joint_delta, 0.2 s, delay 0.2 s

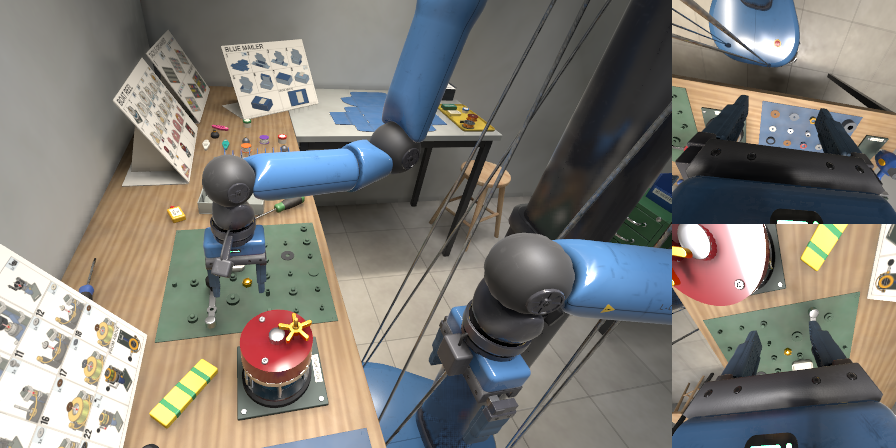R joints -21 4 94 0 -98 111, 440 -78 133, 1 0 -100, 100 1 1, 68. L joints -10 -47 141 0 -94 10, 159 202 192, 0 0 -100, 0 100 0, 94. Torso joints 845. Base. Camera 407 399 645, -22 -76 -61, -97 21 9

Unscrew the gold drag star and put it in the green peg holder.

R371480596502422629500 L500499500500501500500 B500500500
